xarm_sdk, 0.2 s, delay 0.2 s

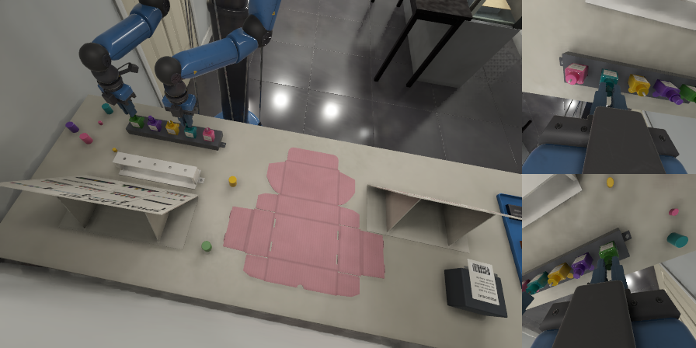R 389 -258 114, 0 0 -100, -25 -97 0, 13. L 391 -42 115, 0 0 -100, 1 -100 0, 13. Base. Camera 892 282 827, -44 -3 -90, -18 98 6
right.set_servo_cartesian([388.5, -257.9, 113.9, -179.8, -0.1, -14.4])
right.set_gripper_position(118)
left.set_servo_cartesian([390.6, -42.4, 114.9, -179.8, -0.2, 0.6])
left.set_gripper_position(119)
base.move(0.0, 0.0, 0.0)

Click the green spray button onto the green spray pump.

right.set_servo_cartesian([388.7, -257.9, 107.6, -179.8, -0.1, -14.4])
right.set_gripper_position(65)
left.set_servo_cartesian([390.9, -42.5, 107.9, -179.9, -0.2, 0.6])
left.set_gripper_position(63)
base.move(0.0, 0.1, 0.0)
